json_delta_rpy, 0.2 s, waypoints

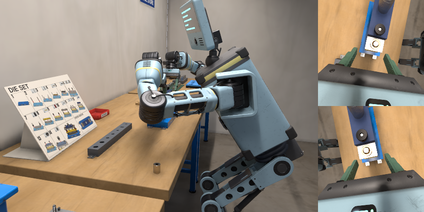R 386 -218 159, 5 48 -88, 99 -12 0, 78. L 418 48 166, -6 -47 -88, -99 11 0, 78. Base. Camera 223 1329 420, 14 -96 -23, -99 -14 2

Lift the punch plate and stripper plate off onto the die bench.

{"right": {"position": {"x": 4.7, "y": 21.0, "z": -38.0}, "rotation": {"roll": 0.1, "pitch": -0.1, "yaw": 0.0}}, "left": {"position": {"x": -2.8, "y": -23.5, "z": -40.0}, "rotation": {"roll": -0.1, "pitch": -0.1, "yaw": 0.0}}, "base": {"forward": 0.1, "left": 0.0, "turn_left": 0.0}}
